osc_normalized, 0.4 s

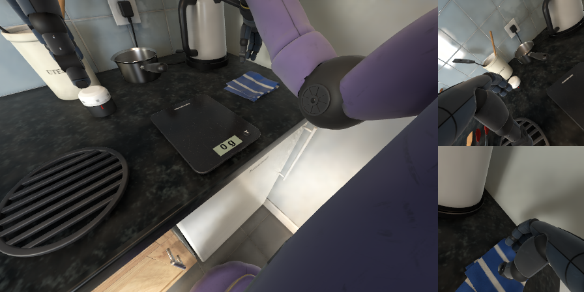R 543 -445 83, 2 9 -100, 26 -96 -9, 34, tips 16 15 106, 26 65 107, 7 65 107. L 475 -43 177, 0 0 -100, -100 0 0, 83, tips 17 11 104, 26 -92 107, 7 -92 107. Head -40 48. Camera 205 -52 249, 51 -43 -74, -64 -77 0

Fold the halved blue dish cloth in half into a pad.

[0.051, 0.252, -0.076, -0.402, -0.087, 0.118, 0.13, 0.000, 0.000, 0.000, 0.000, 0.006, -0.006, 0.000, 0.006, -0.006, 0.000, 0.003, 0.000, 0.000, 0.000, 0.000, -1.00, 0.000, 0.000, 0.000, 0.000, 0.000, 0.000, 0.000, 0.000, 0.000, 0.000, 0.000]
